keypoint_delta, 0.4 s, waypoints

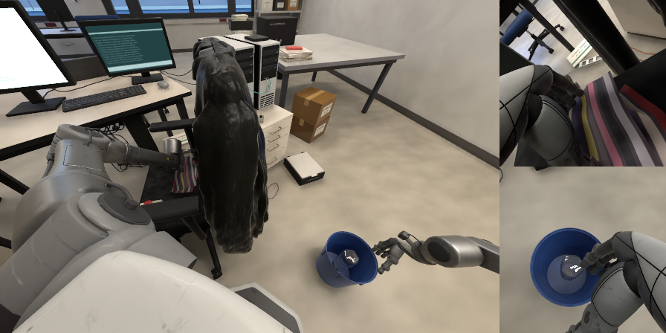R 488 701 188, -46 86 -23, 53 47 71, 91, tips 10 -3 134, 25 105 136, 7 105 136, -11 105 132. L -402 695 694, -8 100 -4, 41 0 -91, 92, tips 11 -2 134, 26 -114 133, 6 -106 134, -12 -102 131. Camera 1178, 0 72 70, 100 0 0

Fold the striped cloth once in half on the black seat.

R500500500498498497502502503t500500500i500500500m500500500r500500500 L500504500478500548522500450t502465497i498528504m500511501r500501500
